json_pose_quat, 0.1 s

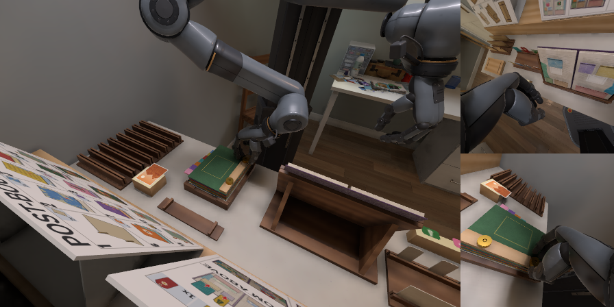R 179 -207 82, 0 0 -100, -72 -70 -1, 28, tips 17 25 123, 26 69 125, 6 69 124, -13 40 66. L 306 86 271, -44 -8 -90, -83 -34 44, 10, tips 17 -33 124, 25 -60 124, 6 -61 125, -14 -61 121. Base. Camera 676 -337 513, -76 12 -64, 9 99 8
{"right": {"position": [0.179, -0.207, 0.082], "rotation": [0.003, -0.922, 0.388, -0.001], "gripper": 0.028, "thumb": [0.017, 0.025, 0.123], "index": [0.026, 0.069, 0.125], "middle": [0.006, 0.069, 0.124], "ring": [-0.013, 0.040, 0.066]}, "left": {"position": [0.306, 0.086, 0.271], "rotation": [0.162, 0.804, -0.549, -0.160], "gripper": 0.010, "thumb": [0.017, -0.033, 0.124], "index": [0.025, -0.060, 0.124], "middle": [0.006, -0.061, 0.125], "ring": [-0.014, -0.061, 0.121]}, "base": [0.000, 0.000, 0.000]}

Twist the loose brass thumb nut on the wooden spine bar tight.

{"right": {"position": [0.179, -0.206, 0.082], "rotation": [0.003, -0.921, 0.389, -0.001], "gripper": 0.018, "thumb": [0.017, 0.030, 0.123], "index": [0.026, 0.064, 0.125], "middle": [0.006, 0.064, 0.124]}, "left": {"position": [0.307, 0.086, 0.271], "gripper": 0.011, "thumb": [0.016, -0.033, 0.124], "index": [0.024, -0.060, 0.124], "middle": [0.006, -0.060, 0.124], "ring": [-0.013, -0.061, 0.121]}}
